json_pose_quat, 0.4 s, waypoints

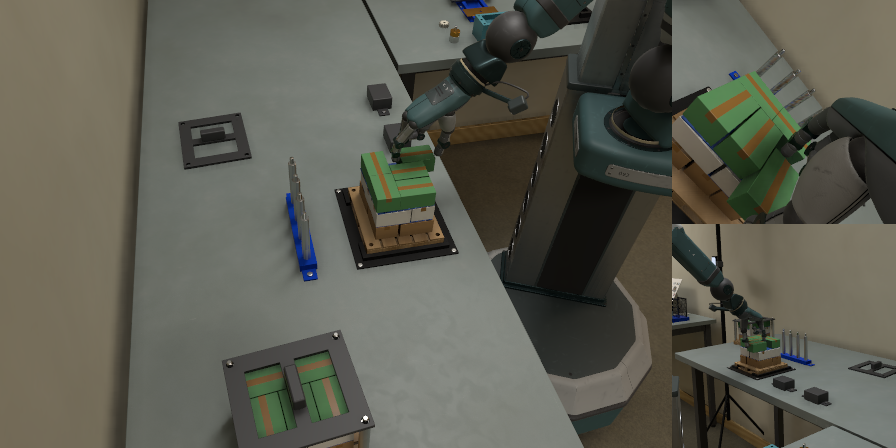R 259 -393 122, -3 -13 -99, 53 -84 9, 43, tips 15 7 124, 15 87 125, 7 43 69. Base. Camera 1054 -329 769, -67 -18 -72, -25 97 -1
{"arm": {"position": [0.259, -0.393, 0.122], "rotation": [0.057, 0.960, 0.273, -0.033], "gripper": 0.043, "thumb": [0.015, 0.007, 0.124], "index": [0.015, 0.087, 0.125], "middle": [0.007, 0.043, 0.069]}, "base": [0.000, 0.000, 0.000]}

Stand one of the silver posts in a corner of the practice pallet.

{"arm": {"position": [0.264, -0.400, 0.127], "rotation": [0.114, 0.956, 0.269, -0.021], "gripper": 0.044, "index": [0.015, 0.086, 0.125], "middle": [0.007, 0.043, 0.074]}}
